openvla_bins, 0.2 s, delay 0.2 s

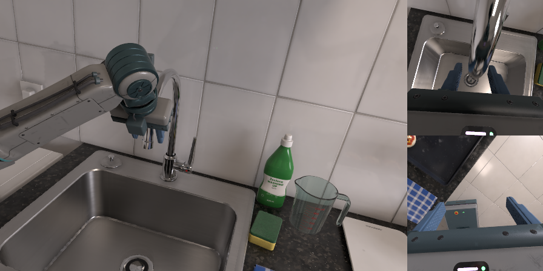R 398 318 225, -14 89 44, 50 45 -74, 110. L -122 -2 673, -3 48 88, 98 19 -6, 46. Camera 1411, 14 -88 -45

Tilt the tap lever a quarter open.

128 128 128 128 128 128 255 136 155 124 120 110 121 107
